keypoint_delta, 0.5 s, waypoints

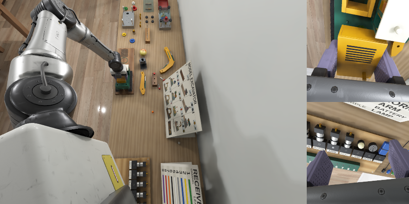R 30 727 -314, -1 100 -2, 50 -1 -86, 94. L -216 808 496, 0 100 0, 100 0 4, 57. Base. Head 61 69. Camera 937, 0 93 36, 100 0 0

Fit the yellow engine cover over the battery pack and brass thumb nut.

R500500500500500500500501500 L500512501489500500512500501 E499500
